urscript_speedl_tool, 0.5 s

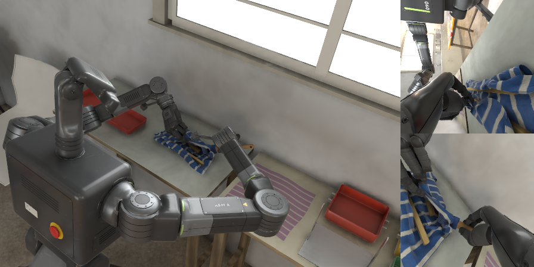R 150 926 1014, 6 98 16, 20 -17 97, 0, tips 28 47 122, 26 59 127, 7 54 126, -10 43 56, -22 42 51. L 0 922 1075, 67 74 -6, 9 0 100, 0, tips 4 -49 121, 21 -40 122, 8 -58 131, -10 -43 56, -22 -41 51. Base. Camera 1757, 4 64 77, 100 -7 0

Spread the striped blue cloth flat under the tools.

speedl(in_tool([0.000, 0.000, 0.000, 0.00, 0.00, 0.00]), a=5) # right
rq_move(255) # right
set_thumb([0.000, 0.000, 0.000]) # right
set_index([0.000, 0.000, 0.000]) # right
set_middle([0.000, 0.000, 0.000]) # right
set_ring([0.000, 0.000, 0.000]) # right
set_little([0.000, 0.000, 0.000]) # right
speedl(in_tool([0.000, 0.000, 0.000, 0.00, 0.00, 0.00]), a=5) # left
rq_move(255) # left
set_thumb([0.000, 0.000, 0.000]) # left
set_index([0.000, 0.000, 0.000]) # left
set_middle([0.000, 0.000, 0.000]) # left
set_ring([0.000, 0.000, 0.000]) # left
set_little([0.000, 0.000, 0.000]) # left
set_base([0.000, 0.000, 0.000])
